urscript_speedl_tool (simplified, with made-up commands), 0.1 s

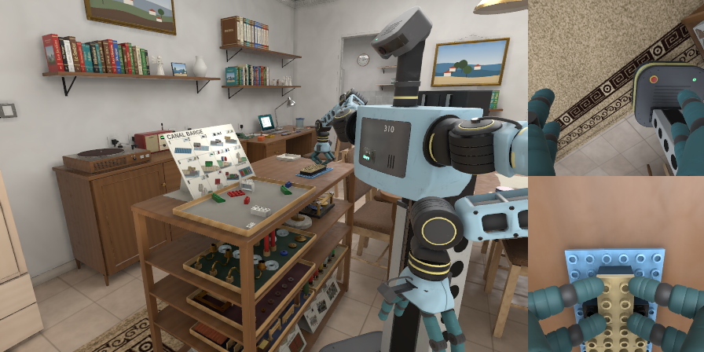R 311 398 1575, 1 100 0, 77 -1 -64, 18, tips 19 -17 108, 19 17 108, -19 17 108, -19 -16 107. L 263 421 425, 0 100 0, -31 0 95, 112, tips 19 66 131, 19 -66 131, -19 -66 131, -19 66 131. Base. Camera 421, 0 27 96, 100 2 0

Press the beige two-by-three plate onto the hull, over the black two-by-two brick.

right: speedl(in_tool([0.000, 0.004, 0.005, 0.00, 0.00, 0.00]), a=5)
right: rq_move(248)
right: set_thumb([0.000, 0.000, 0.000])
right: set_index([0.000, 0.000, 0.000])
right: set_middle([0.000, 0.000, 0.000])
right: set_ring([0.000, 0.000, 0.000])
left: speedl(in_tool([0.000, 0.000, 0.000, 0.00, 0.00, 0.00]), a=5)
left: rq_move(0)
left: set_thumb([0.000, 0.000, 0.000])
left: set_index([0.000, 0.000, 0.000])
left: set_middle([0.000, 0.000, 0.000])
left: set_ring([0.000, 0.000, 0.000])
set_base([0.000, 0.000, 0.00])
